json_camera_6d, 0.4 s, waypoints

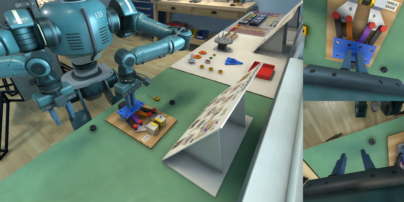R -310 60 615, 3 79 61, 68 -46 57, 41. L -90 14 743, 3 79 61, -60 50 -62, 13. Base. Camera 1352, -2 -79 -61
{"right": {"position": [-0.310, 0.060, 0.615], "rotation": [-0.736, -0.396, 0.549, 0.677, -0.464, 0.572], "gripper": 0.041}, "left": {"position": [-0.090, 0.014, 0.743], "rotation": [0.799, 0.350, -0.490, -0.601, 0.498, -0.625], "gripper": 0.013}, "base": [0.000, 0.000, 0.000]}

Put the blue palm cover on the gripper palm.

{"right": {"position": [-0.310, 0.060, 0.615], "rotation": [-0.736, -0.397, 0.549, 0.677, -0.464, 0.571], "gripper": 0.041}, "left": {"position": [-0.089, 0.016, 0.744], "rotation": [0.793, 0.374, -0.480, -0.609, 0.493, -0.622], "gripper": 0.000}, "base": [0.000, 0.000, 0.000]}
